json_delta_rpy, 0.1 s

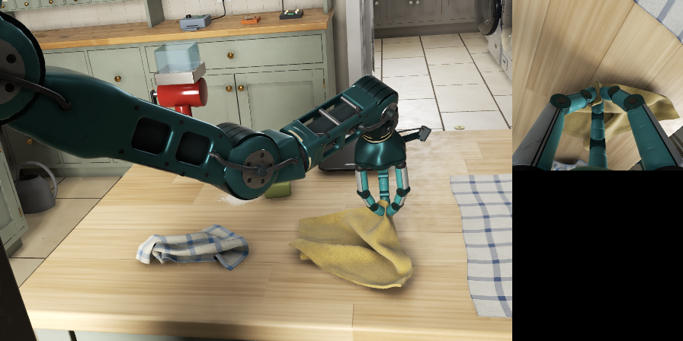R 564 -372 945, 1 -7 -100, -100 1 -1, 2, tips 0 -9 154, 9 5 154, -8 4 154. Camera -380 -378 1466, 88 23 -41, 20 -97 -11

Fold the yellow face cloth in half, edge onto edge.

{"arm": {"position": {"x": 4.3, "y": -8.3, "z": -8.0}, "rotation": {"roll": 0.2, "pitch": -1.3, "yaw": -3.1}, "grip": 0.32}}
